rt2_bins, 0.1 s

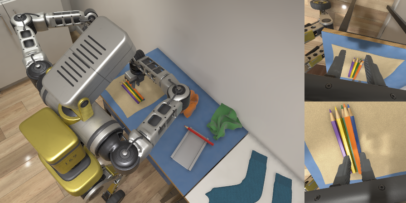R 410 78 871, 0 0 -100, 99 -14 0, 20. L 393 313 923, -5 -34 -94, 99 -14 0, 39. Base. Camera -84 -361 1789, 45 28 -85, 67 -73 11

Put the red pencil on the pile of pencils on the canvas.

0 130 113 129 128 128 131 210 128 128 128 128 128 128 165 128 128 128
